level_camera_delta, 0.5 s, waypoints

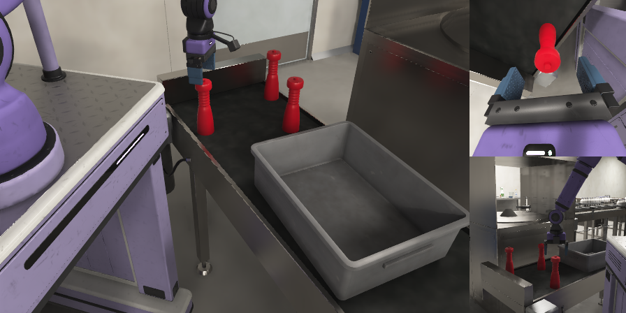R -91 456 1014, 0 100 0, -28 0 -96, 94. Camera 654, 0 60 80, 100 0 0

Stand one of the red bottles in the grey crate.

R502555500501500499460
